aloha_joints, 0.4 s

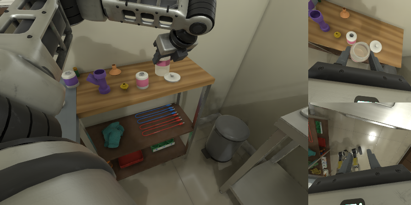R joints 123 52 -96 91 -69 110 -137, 431 -280 273, 0 0 -100, -2 -100 0, 42. L joints 115 50 -111 109 70 -107 121, 468 343 171, 24 62 -75, 93 -36 0, 52. Torso joints 378. Base. Head 42 43. Camera 102 55 396, 54 49 -68, 67 -74 0
[2.013, 0.874, -1.939, 1.905, 1.214, -1.867, 2.107, 0.47, 2.150, 0.908, -1.677, 1.592, -1.200, 1.913, -2.391, 0.38, 0.378, 0.000, 0.000, 0.000, 0.734, 0.751]

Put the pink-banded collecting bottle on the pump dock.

[2.078, 0.825, -1.997, 1.924, 1.300, -1.887, 2.207, 0.38, 2.151, 0.909, -1.676, 1.591, -1.199, 1.914, -2.392, 0.38, 0.377, 0.000, 0.000, 0.000, 0.732, 0.751]
